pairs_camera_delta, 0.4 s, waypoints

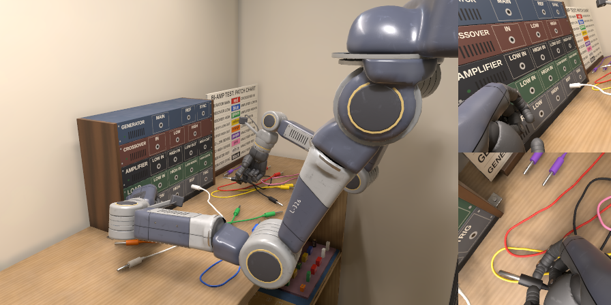R 25 100 1216, -60 75 -28, 14 44 89, 2, tips 18 34 106, 18 57 108, 6 45 62, -10 43 56, -22 42 51. L -182 156 970, 19 55 82, 26 77 -58, 11, tips 17 -28 107, 18 -66 108, 6 -43 74, -10 -40 66, -21 -39 59. Base. Camera 1311, -1 -96 -28

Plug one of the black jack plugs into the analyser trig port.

R: position x=-30 y=-1 z=+5 rotation rx=-4.2 ry=+13.9 rz=-0.4 grip=-2 thumb thumb_x=+1 thumb_y=+7 thumb_z=-4 index index_x=+1 index_y=-8 index_z=-4 middle middle_x=+0 middle_y=+0 middle_z=+0 ring ring_x=+0 ring_y=+0 ring_z=+0 little little_x=+0 little_y=+0 little_z=+0 | L: position x=+0 y=+0 z=+0 rotation rx=+0.3 ry=+0.4 rz=+0.2 thumb thumb_x=+0 thumb_y=+0 thumb_z=+0 index index_x=-1 index_y=+0 index_z=+0 middle middle_x=+0 middle_y=+0 middle_z=+0 ring ring_x=+0 ring_y=+0 ring_z=+0 little little_x=+0 little_y=+0 little_z=+0 | base forward=+0 left=+0 turn_left=+0.0
